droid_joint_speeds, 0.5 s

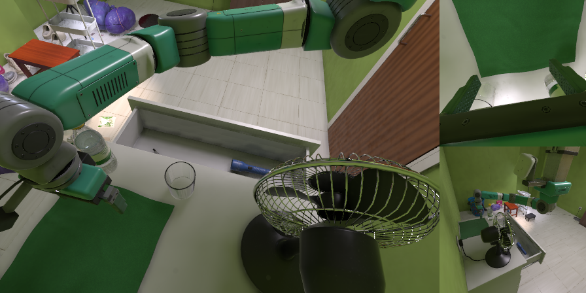R joints 80 78 -76 73 75 -99 -10, 426 -433 346, 0 1 -100, 0 -100 -1, 110. Torso joints 280. Base. Camera 519 -191 774, -56 -5 -83, -22 97 9

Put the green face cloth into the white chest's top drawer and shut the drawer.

[-0.50, -0.14, 0.01, -0.97, -0.16, 0.41, -0.43, 0.00, 0.003, 0.000, 0.000, 0.000]
